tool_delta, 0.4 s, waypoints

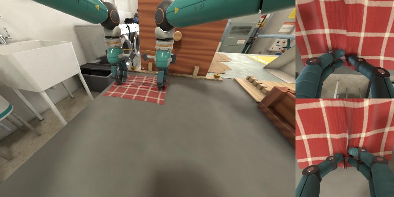R 57 222 379, 1 100 2, 27 -2 96, 10, tips 0 -12 146, 12 16 147, -12 14 147. L -128 222 427, 1 100 1, -26 2 -97, 9, tips 0 17 146, 12 -8 147, -12 -10 147. Base. Head 5 38. Camera 240, 0 61 79, 100 0 0

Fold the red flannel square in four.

R500498503500500499490t500509500i500499499m500493500 L499500503500500500494t500498499i500507500m500506499 B500500500
